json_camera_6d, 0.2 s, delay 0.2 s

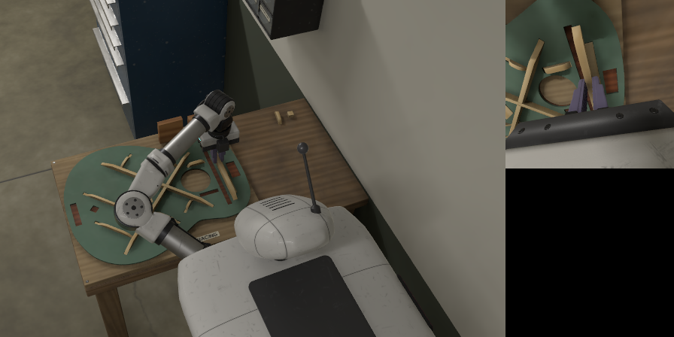R -104 -32 1747, -7 61 79, 92 -27 29, 11. Base. Camera 1404, 7 -62 -78
{"arm": {"position": [-0.104, -0.032, 1.747], "rotation": [-0.388, -0.742, 0.547, 0.919, -0.268, 0.289], "gripper": 0.011}, "base": [0.000, 0.000, 0.000]}

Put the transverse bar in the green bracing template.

{"arm": {"position": [-0.119, -0.025, 1.754], "rotation": [-0.388, -0.742, 0.546, 0.919, -0.266, 0.291], "gripper": 0.000}, "base": [0.000, 0.000, 0.000]}
